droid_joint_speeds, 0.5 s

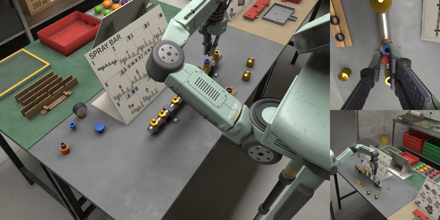R joints -12 114 77 99 -116 -98 6, 576 -319 149, 0 1 -100, 99 -12 0, 12. Torso joints 621. Base. Camera 191 548 830, 38 -55 -75, -82 -58 0

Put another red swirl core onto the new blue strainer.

[0.01, -0.02, 0.02, 0.01, 0.02, 0.02, 0.00, 0.93, 0.000, 0.000, 0.000, 0.000]
